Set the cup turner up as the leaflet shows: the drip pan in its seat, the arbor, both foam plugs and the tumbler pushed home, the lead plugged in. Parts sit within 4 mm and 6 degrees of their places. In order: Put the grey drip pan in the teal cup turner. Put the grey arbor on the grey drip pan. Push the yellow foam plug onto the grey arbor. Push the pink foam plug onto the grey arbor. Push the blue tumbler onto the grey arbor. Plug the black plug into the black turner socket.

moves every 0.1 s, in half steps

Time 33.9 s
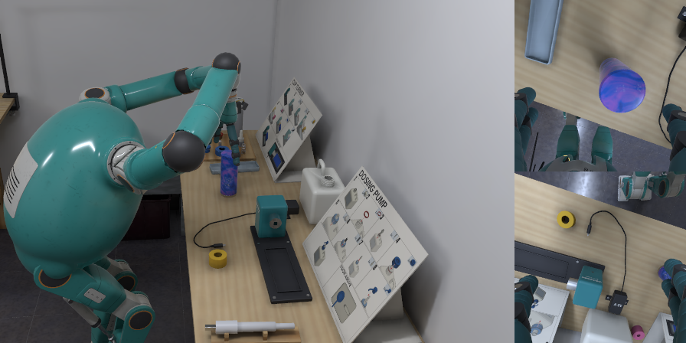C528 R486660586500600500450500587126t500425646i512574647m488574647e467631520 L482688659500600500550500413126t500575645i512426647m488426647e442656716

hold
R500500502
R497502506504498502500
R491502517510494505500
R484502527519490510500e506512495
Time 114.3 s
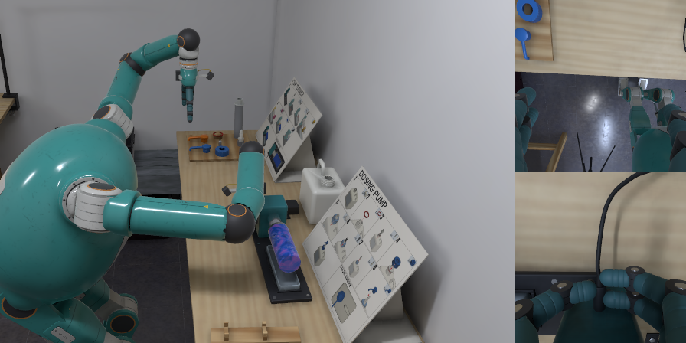C528 R506723591502600501476499597003t500488629i512508630m488510630e497676517 L451667674500600500517500402126t500575645i512426647m488426647e397644712

Rt500491500i500512500m500511500
R493498499t500486502i500512500m500515500
R486478498t500484503i500516501m500516501
R483454497t500491502i500510501m500508501
R476434496i500505501e501450497
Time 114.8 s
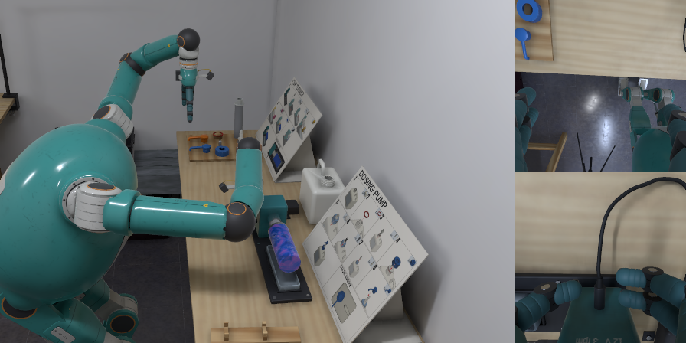C528 R503718591502600501476499597034t500473631i512524630m488525630e497673517 L451667674500600500517500402126t500575645i512426647m488426647e397644712

R467424496t500500499e498432496
R462416494t500501499e495420498
R464418495e491422495
R469428495e493440499
R474440497e490450498
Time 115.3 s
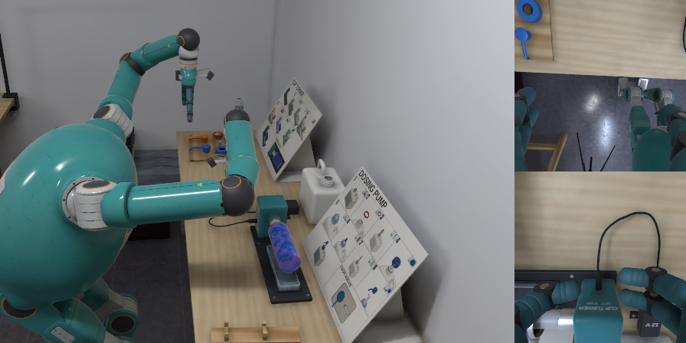C528 R494697589502600501476499597034t500473630i512525631m488525631e496655516 L451667674500600500517500402126t500575645i512426647m488426647e397643712

R483468497
R496486500
hold
hold
R500500500
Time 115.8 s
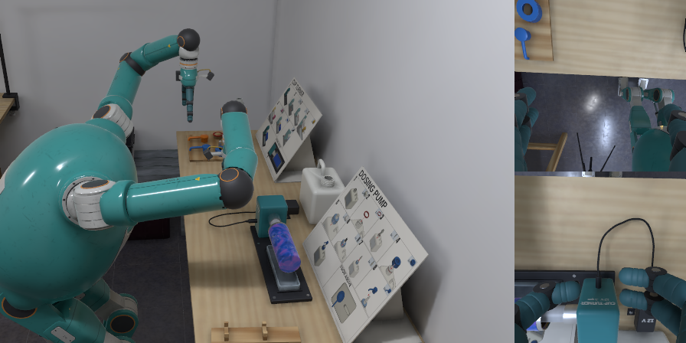C528 R492693589502600501476499597034t500473630i512525631m488525631e495651515 L451667674500600500517500402126t500575645i512426647m488426647e397643712

hold
hold
hold
hold
hold
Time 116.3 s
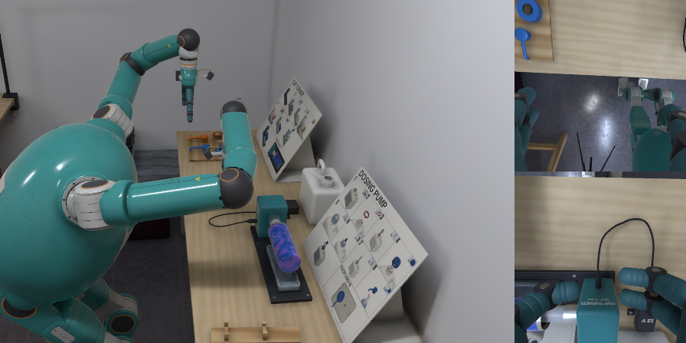C528 R492693589502600501476499597034t500473630i512525631m488525631e495651515 L451667674500600500517500402126t500575645i512426647m488426647e397643712

hold
hold
hold
hold
hold
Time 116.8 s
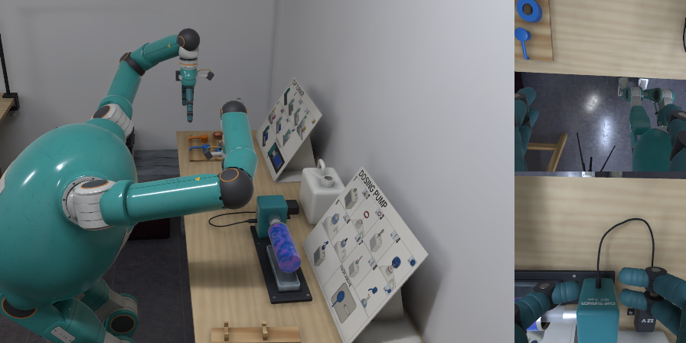C528 R492693589502600501476499597034t500473630i512525631m488525631e495651515 L451667674500600500517500402126t500575645i512426647m488426647e397643712

done
